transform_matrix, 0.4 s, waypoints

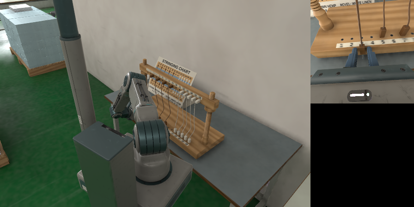R 547 438 61, 83 -23 -50, -26 -96 0, 24. Base. Camera -421 -360 977, 68 48 -55, 58 -82 0
matrix: 0.485 -0.265 0.834 0.547 -0.131 -0.964 -0.230 0.438 0.865 0.003 -0.502 0.061; gripper: 0.024
base: 0.000 0.000 0.000

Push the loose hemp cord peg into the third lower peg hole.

matrix: 0.487 -0.256 0.835 0.555 -0.127 -0.967 -0.222 0.436 0.864 0.002 -0.503 0.057
